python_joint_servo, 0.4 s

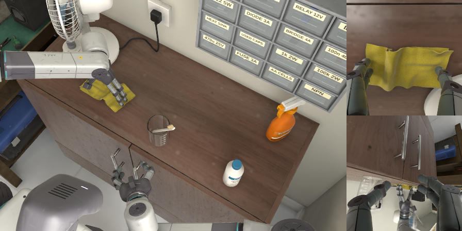R joints 90 25 -123 134 -6 -66 -4, 406 111 826, 57 59 -57, -77 63 -13, 55, tips 0 -37 145, 12 36 146, -12 36 147. L joints 119 60 -120 107 94 -73 -49, 601 358 816, -1 0 -100, 5 100 0, 126, tips 0 74 145, 12 -76 146, -12 -74 146. Torso joints 170. Camera 118 -215 1950, 41 25 -88, 53 -85 1
right.servo_j([1.572, 0.438, -2.145, 2.345, -0.098, -1.161, -0.067])
right.gripper.move(0.055)
right.move_thumb(0.000, -0.037, 0.145)
right.move_index(0.012, 0.036, 0.146)
right.move_middle(-0.012, 0.036, 0.147)
left.servo_j([2.081, 1.040, -2.093, 1.860, 1.636, -1.269, -0.853])
left.gripper.move(0.126)
left.move_thumb(0.000, 0.074, 0.145)
left.move_index(0.012, -0.076, 0.146)
left.move_middle(-0.012, -0.074, 0.146)
torso.move(0.170)

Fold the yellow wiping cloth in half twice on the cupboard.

right.gripper.move(0.056)
left.servo_j([2.079, 1.037, -2.093, 1.862, 1.635, -1.268, -0.848])
left.move_thumb(0.000, 0.075, 0.145)
left.move_middle(-0.012, -0.075, 0.146)
